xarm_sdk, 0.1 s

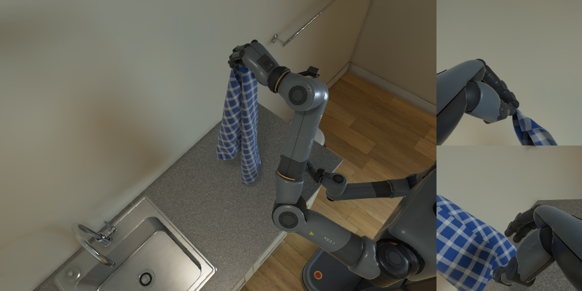R 548 31 1076, 70 70 -13, 71 -71 0, 56, tips 17 11 123, 27 83 125, 6 83 125, -16 83 121. L 685 128 1681, 79 -1 -61, -61 0 -79, 0, tips 13 -43 123, 23 -47 124, 6 -49 125, -13 -47 121. Camera 250 567 2276, 42 -30 -86, -71 -70 -11
right.set_servo_cartesian([548.2, 31.4, 1076.1, -178.7, -82.7, 43.9])
right.set_gripper_position(493)
right.move_thumb(17.1, 10.8, 123.4)
right.move_index(26.8, 82.9, 124.7)
right.move_middle(5.6, 83.1, 124.6)
right.move_ring(-15.8, 83.2, 121.2)
left.set_servo_cartesian([685.2, 128.5, 1680.8, -127.8, -0.5, -90.4])
left.set_gripper_position(0)
left.move_thumb(13.4, -42.7, 123.1)
left.move_index(23.5, -47.1, 123.8)
left.move_middle(5.6, -49.3, 125.5)
left.move_ring(-12.6, -47.3, 121.4)

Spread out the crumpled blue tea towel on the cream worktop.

right.set_servo_cartesian([548.1, 31.3, 1076.1, -179.0, -82.7, 44.1])
right.set_gripper_position(491)
right.move_thumb(17.2, 11.3, 123.4)
right.move_index(26.4, 82.6, 124.7)
right.move_middle(5.6, 82.7, 124.7)
right.move_ring(-15.4, 82.9, 121.2)
left.set_servo_cartesian([684.9, 128.4, 1681.0, -127.8, -0.6, -90.4])
left.move_thumb(21.6, -75.5, 105.9)
left.move_index(22.0, -28.8, 114.6)
left.move_middle(5.6, -37.3, 118.9)
left.move_ring(-12.1, -47.3, 121.4)
